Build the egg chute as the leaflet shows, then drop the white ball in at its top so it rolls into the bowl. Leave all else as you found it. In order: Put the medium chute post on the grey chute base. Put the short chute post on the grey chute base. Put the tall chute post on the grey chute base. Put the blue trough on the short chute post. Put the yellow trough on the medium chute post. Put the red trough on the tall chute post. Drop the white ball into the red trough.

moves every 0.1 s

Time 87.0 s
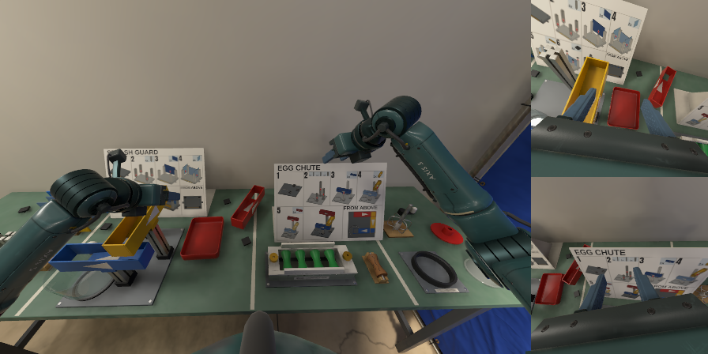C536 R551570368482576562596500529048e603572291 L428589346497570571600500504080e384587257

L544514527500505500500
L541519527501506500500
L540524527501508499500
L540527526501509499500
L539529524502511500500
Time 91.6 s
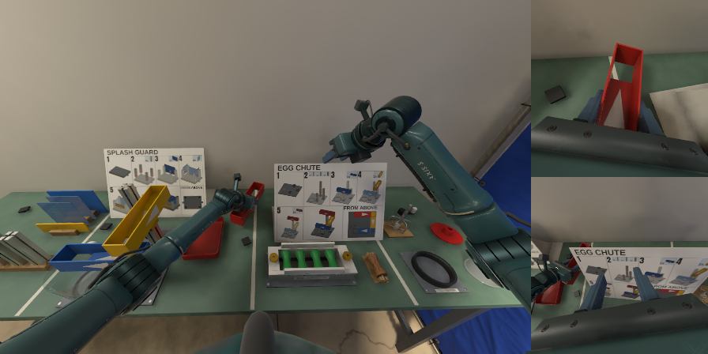C536 R551570368481576562596500529048e603572291 L482637395526568569593500464054e434594290

L497454501500504500500
L493447503500508500500
L490445503500512500500
L485446498500516500500e477481507
L483447489500518500500
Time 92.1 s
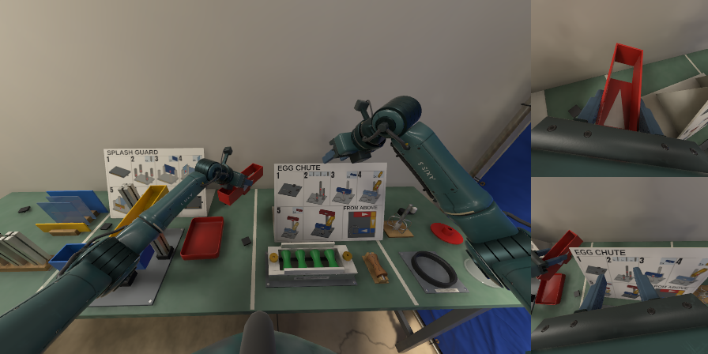C536 R551570368481576562596500529048e603572291 L477610395539568562584500446054e424586294

L483452478501519500500
L485456468501520500500
L488460459500520500500
L493464453500520500500
L499469450500520500500
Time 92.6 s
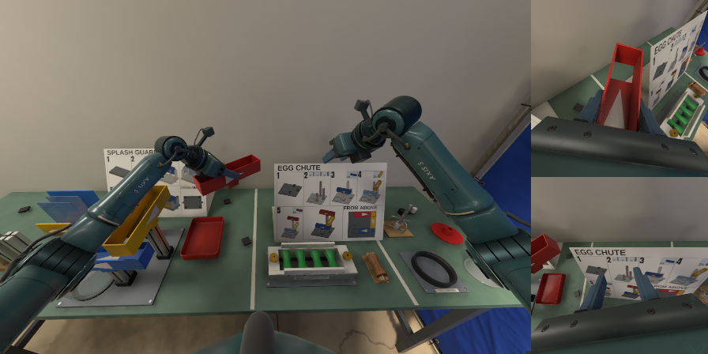C536 R551570368481576562596500529048e603572291 L471589375558567545561501421054e407580290

L505471447500520500500
L510473448499519500500
L515474448499519500500
L520474448500519500500
L523476449500519500500e502497503
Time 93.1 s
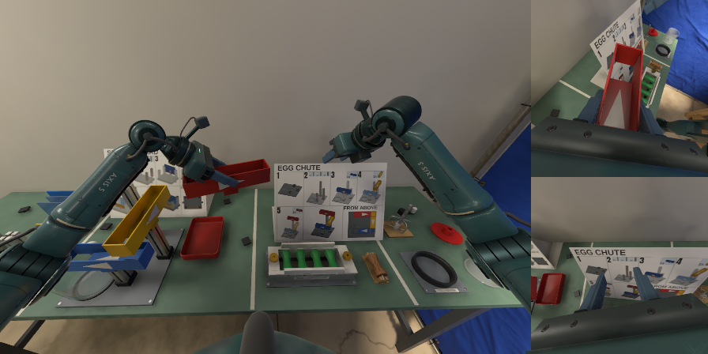C536 R551570368481576562596500529048e603572291 L478575349570568523531501405054e400577287

L527478451499519500500e509498508
L532479452499520500500
L535483455500520500500
L538486456500520500500
L538493461500519500500
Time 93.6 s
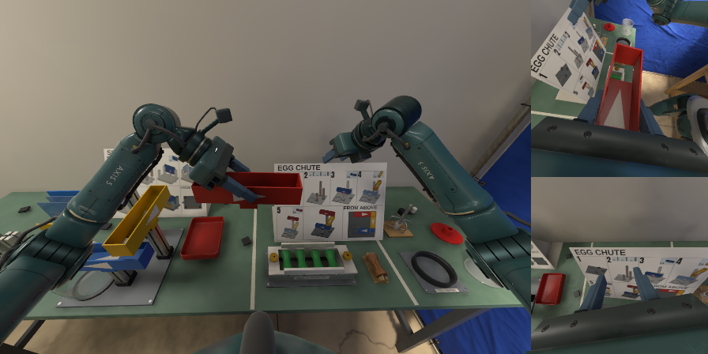C536 R551570368481576562596500529048e603572291 L496565325573568497496500400054e407576292

L536498467500518500500
L529502476499514500500
L519502485500509500500
L509501493500505500500
L503500497
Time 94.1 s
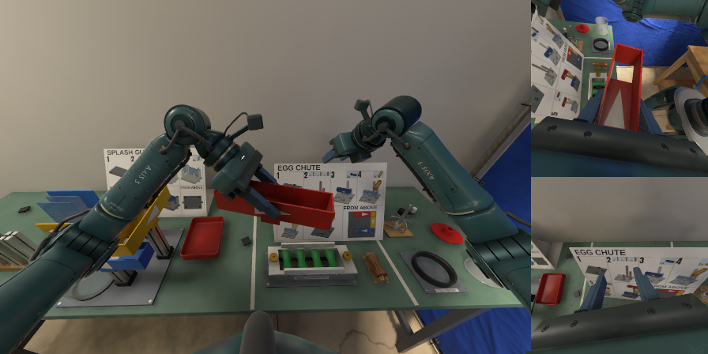C536 R551569368481576562596500529048e603572291 L507566316571568483477500403054e417576297

hold
hold
B500501500
B501503501
B503507503
B505511505
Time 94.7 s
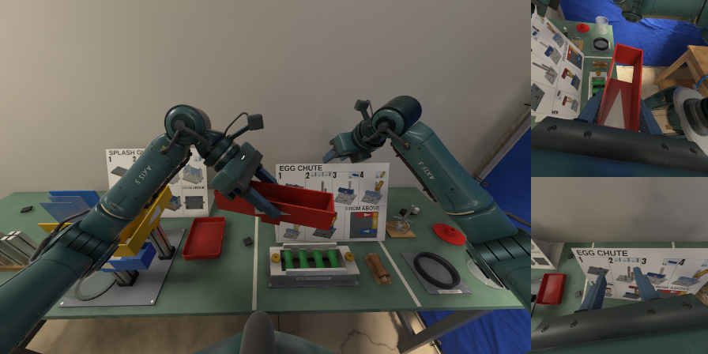C536 R551569368481576562596500529048e604572291 L507566316571568483477500403054e417576297

L499500501 B506515506
B507518507
B509522508
B510525510
B511527511
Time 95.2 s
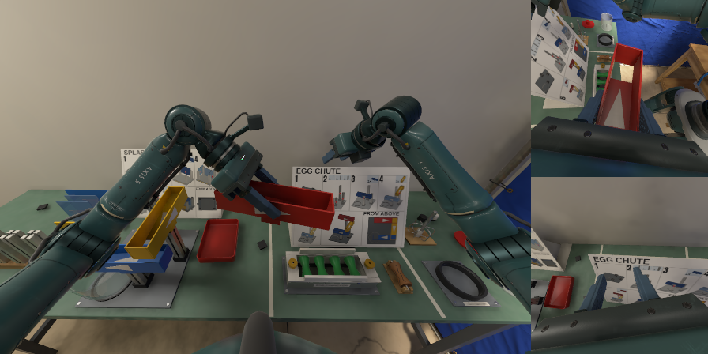C536 R551570368481576562596500529048e605572290 L507566316571568483477500403054e418576297

B512530513
B513533513
B514535514
B515537515
B515538515
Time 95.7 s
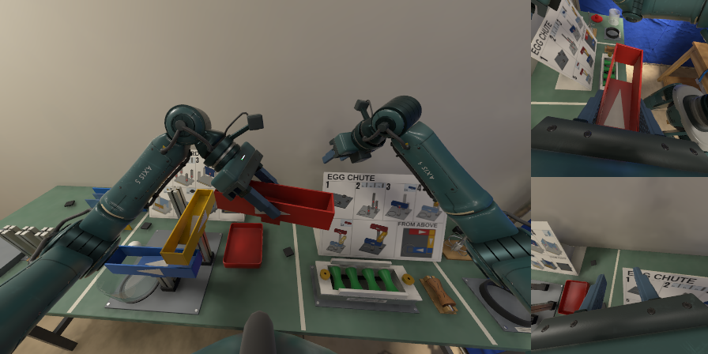C536 R551570368481576562596500529048e606572290 L507566316571568483477500403054e419576297

B516539515
B516539516
B516540517
B516541517
B516540516
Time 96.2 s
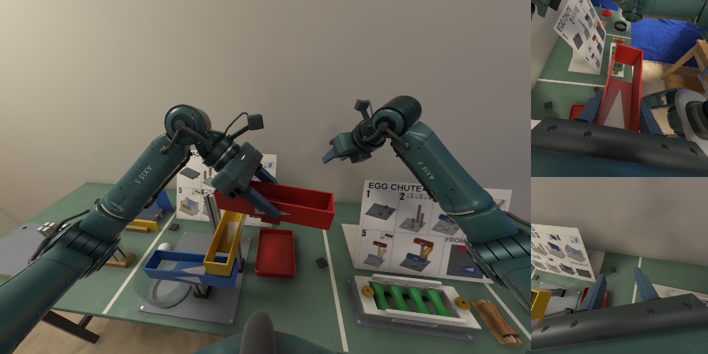C536 R551570368481576562596500529048e606572290 L507566316571568483477500403054e419576297

B516540516
B516538515
B515537515
B514535514
B513534513
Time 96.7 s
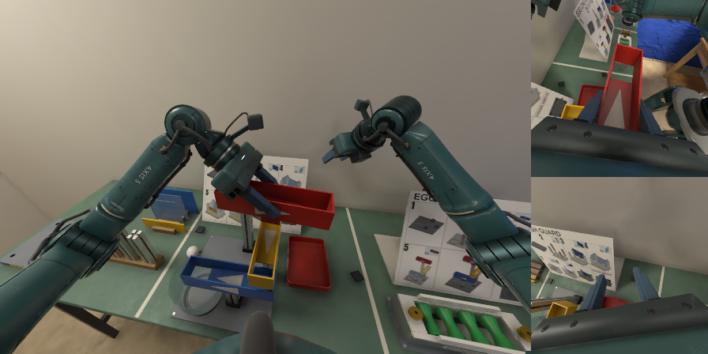C536 R551570368481576562596500529048e605572290 L507566316571568483477500403054e419576297

B512531512
B511528512
B511525511
B510522509
B508519507
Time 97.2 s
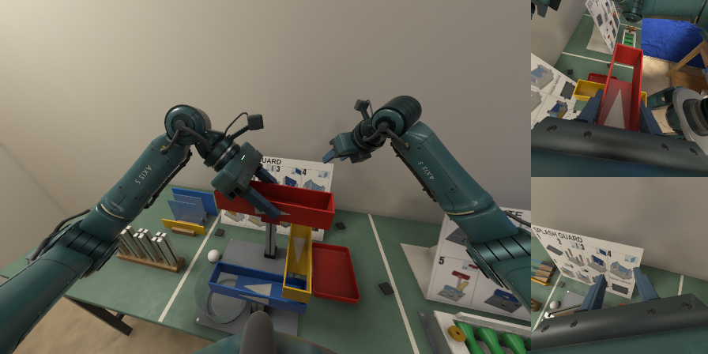C536 R551570368482576562596500529048e605572290 L507566316572568483477500403054e418576297

B506516506
B505512505
B503508503
B502504502
hold
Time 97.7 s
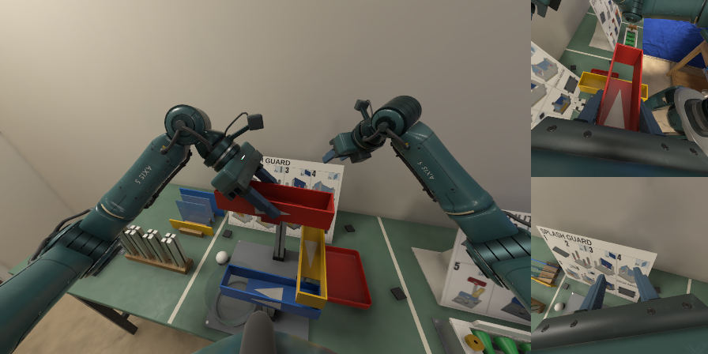C536 R551570368482576562596500529048e603572291 L507566316572568483477500403054e417576297

hold
hold
L502507499
L503514498500499499500
L504516497
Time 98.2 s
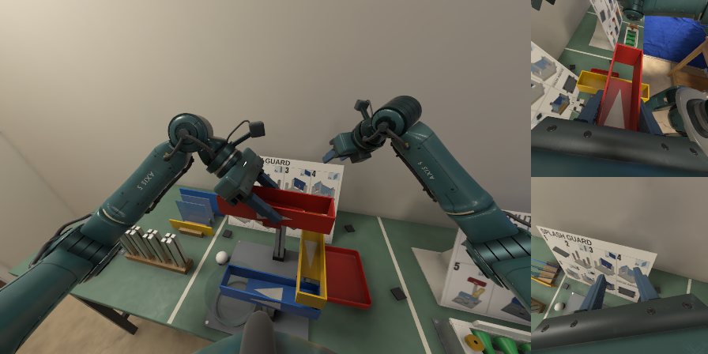C536 R551570368481576562596500529048e603572291 L508570315572567484478500402054e416577296

L503513498499499499500
L502507499
hold
L500500499
hold
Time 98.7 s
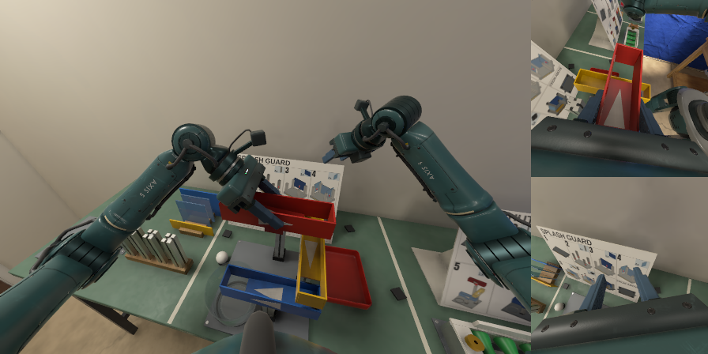C536 R551570368481576562596500529048e603572291 L509573314572567484478499402054e416580295

hold
hold
L502500510
L505500520
L509501530
L511501537
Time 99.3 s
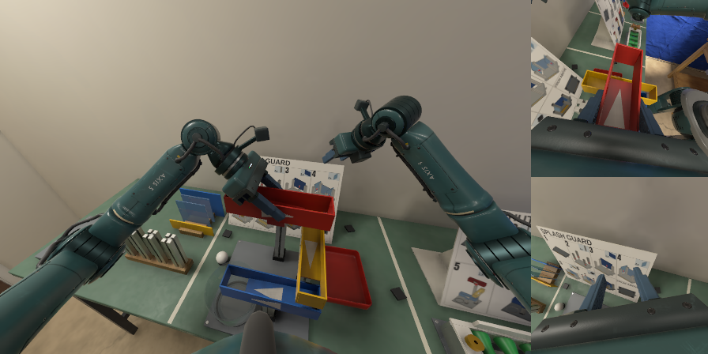C536 R551570368482576562596500529048e603572291 L511573322572567483478499402054e419578297

L512501539
L511503537
L507508525
L504513514
L501515505
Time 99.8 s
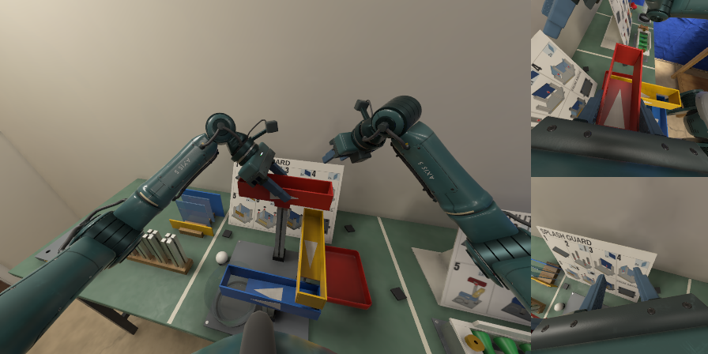C536 R551570368482576562596500529048e603572291 L515576337572567483478499402054e427575301

L500516502
L500516500
L500515500
L500514500
L499512500
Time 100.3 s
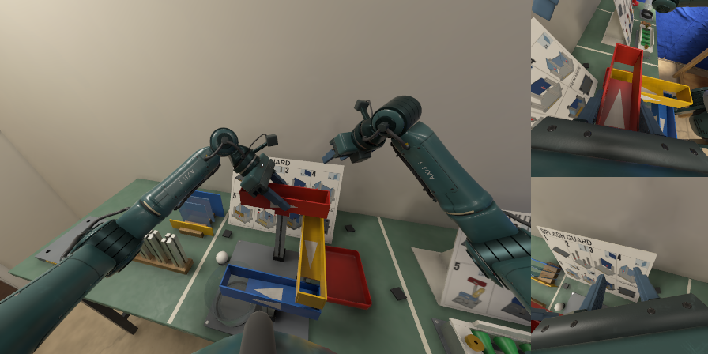C536 R551570368481576562596500529048e603572291 L515585337572567484478499402054e426578299

L499507500
hold
hold
L500502501500500500516
L500501501
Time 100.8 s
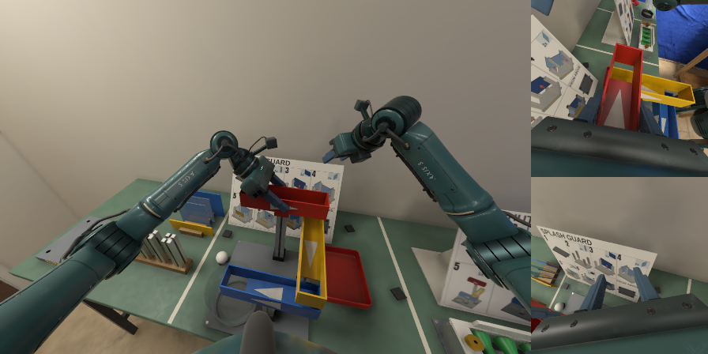C536 R551570368481576562596500529048e603572291 L515586337572567484478499402059e426579299

hold
L500498500
L495489500
L490479501500500500496
L482470502500498501500e492489503
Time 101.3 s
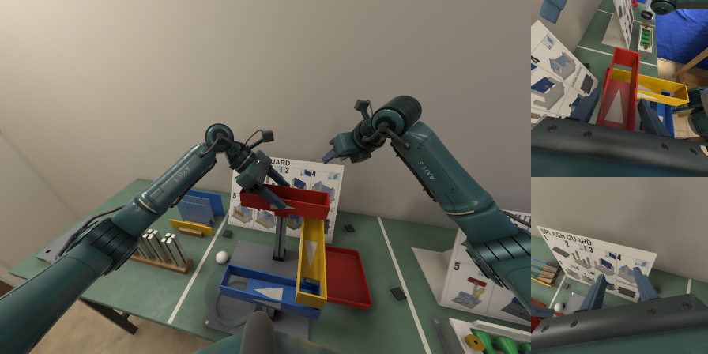C536 R551569368481576562596500529048e603572291 L512580338573567484479499402066e425577299

L475465500500496501500
L466466496501492502500
L459473493501487502500
L454486493500484502500
L451500494500483503500
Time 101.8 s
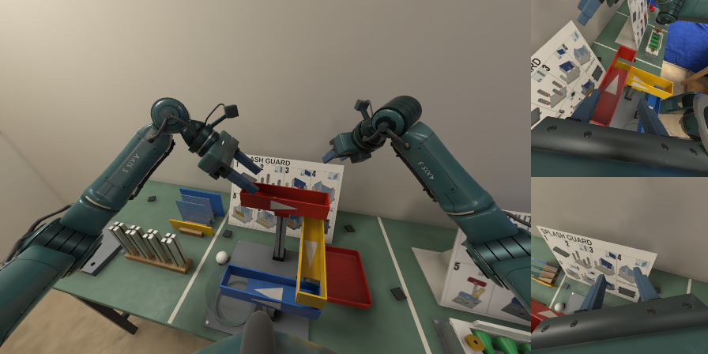C536 R551569368481576562596500529048e603572291 L492567335572569500500500400066e410573296

L453517497499483503500
L458530499499483503500
L464541502499483503500
L470546503499484502500
L478549504499484502500
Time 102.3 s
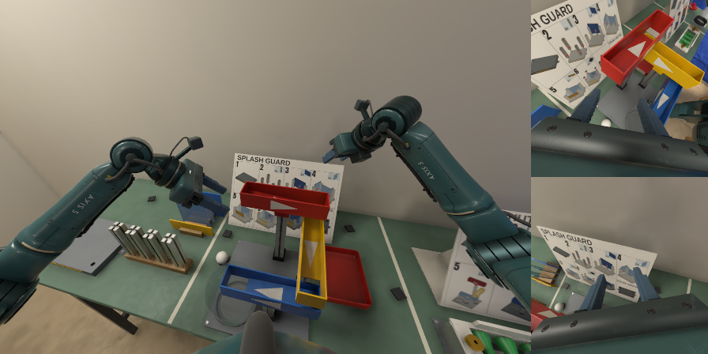C536 R551569368481576562596500529048e603572291 L472585335565573520530500405066e392579278

L483551504499483503500
L486553502499482503500
L488552501499482503500e495518473
L489552499498482502500
L490553497498482502500
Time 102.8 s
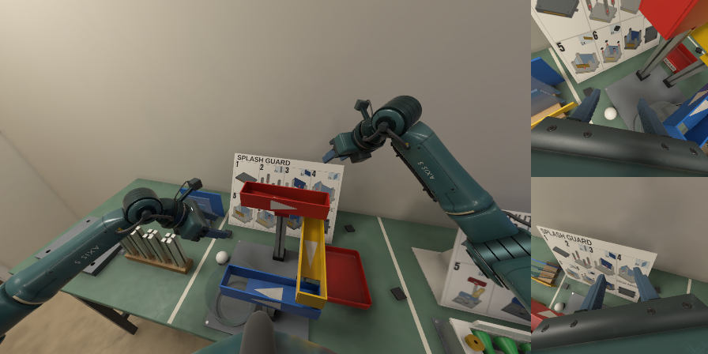C536 R551569368481576562596500529048e603572291 L465613336552577537559500419066e387588263

L489551496498484502500
L489545496499487502500
L491537497499490501500
L495525497499493501500
L497512499499496501500
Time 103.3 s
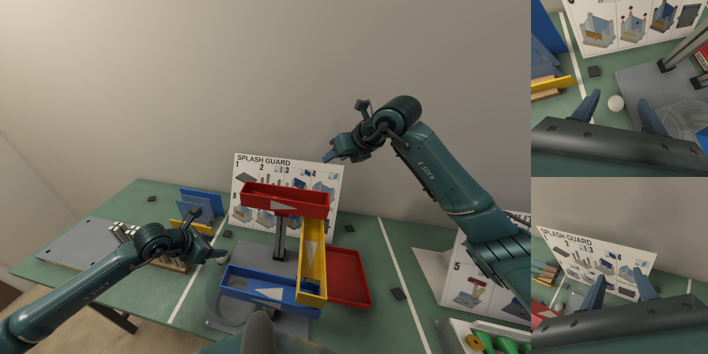C536 R551569368481576562596500529048e603572291 L461632333542579545573500432066e388594253

L499504500
hold
hold
hold
L500508500
L501518500
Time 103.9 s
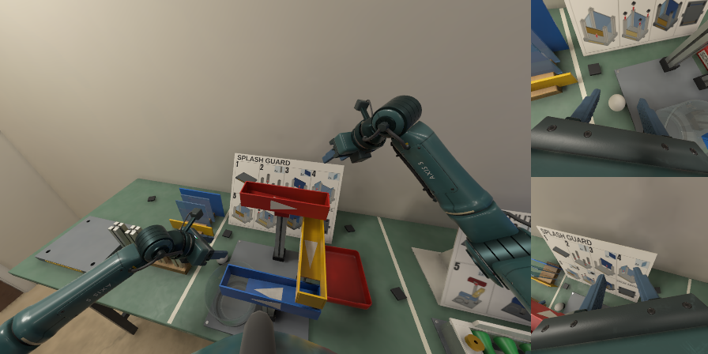C536 R551569368481576562596500529048e603572291 L461636333542579545573500432066e389596252

L502526500
L502528501
L502526502
L502522502
L501517501
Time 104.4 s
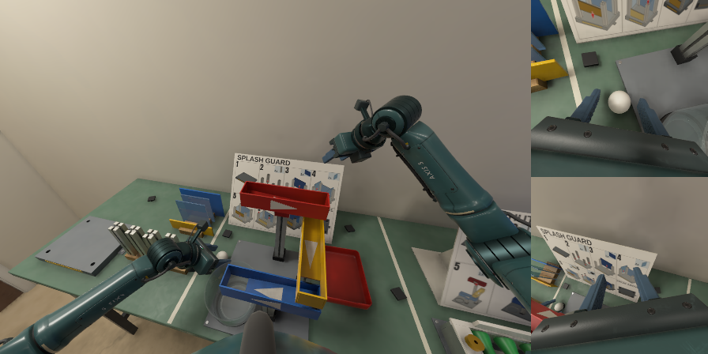C536 R551569368481576562596500529048e603572291 L462648334542579545573500432066e392599251

L501513501
L501508501
hold
hold
L500500500500500500460
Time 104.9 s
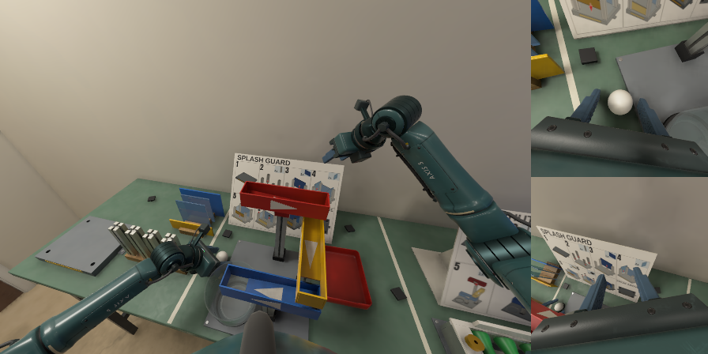C536 R551569368481576562596500529048e603572291 L462650334542579545573500432066e393600251

L500500500500500500460
L500500500500500500460
L500500500500499500460
L500500500500500500460
L499500500500500500490
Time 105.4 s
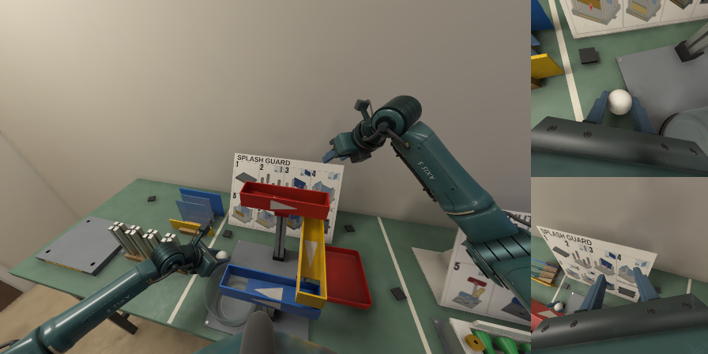C536 R551569368481576562596500529048e603572291 L462650334542579545573500432038e393600251

L499500500500500500490
L499500500500500500490
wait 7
L499501501
hold
hold
L499489500
L499477500
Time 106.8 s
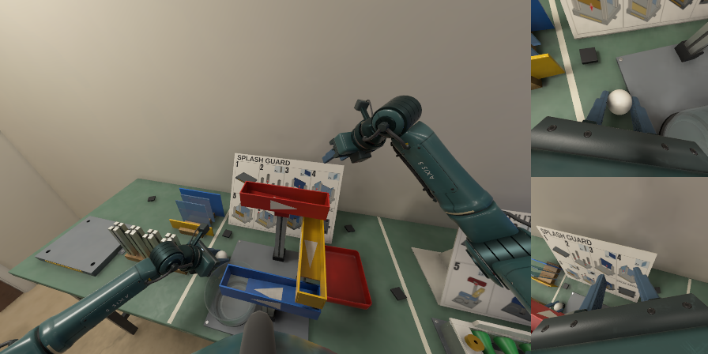C536 R551569368481576562596500529048e603572291 L462649334542579545573500432038e393600251

L501464500
L503457500
L505450501
L508448501501500499500
L509447502
